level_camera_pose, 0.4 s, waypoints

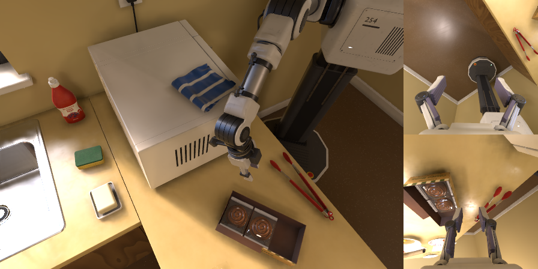R 177 686 322, 39 92 -6, 46 -14 87, 35. L 767 444 275, 0 100 0, -96 0 27, 96. Camera 844, 3 84 55, 100 -4 0
R544672331539592494546486587035 L692611319500600500404500527096

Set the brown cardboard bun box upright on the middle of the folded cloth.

R557689313547585478544499590035
